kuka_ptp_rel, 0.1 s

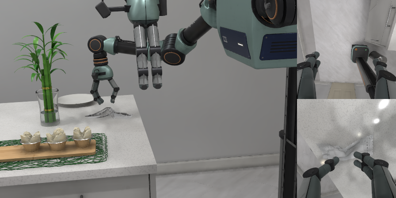R joints 29 44 63 39 -103 4, 484 -570 989, -8 4 -100, 92 -38 -9, 35, tips 0 -27 145, 12 26 147, -12 25 147. L joints -6 142 118 -44 63 -71, 410 361 1274, 0 0 -100, 0 -100 0, 126, tips 0 75 145, 12 -74 147, -12 -74 147. Torso joints 837. Camera 485 1097 1415, -10 -96 -25, -99 12 -4

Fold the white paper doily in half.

R: PTP_REL {A1 4.15, A2 -1.95, A3 -7.08, A4 -4.48, A5 0.22, A6 -4.46}
R: GRIP(26.5)
R: SET_thumb({thumb_x 0.0, thumb_y 1.8, thumb_z 0.0})
R: SET_index({index_x 0.0, index_y -2.1, index_z 0.0})
R: SET_middle({middle_x 0.0, middle_y -2.1, middle_z 0.0})
L: PTP_REL {A1 0.19, A2 -0.15, A3 0.14, A4 -0.15, A5 0.09, A6 0.13}
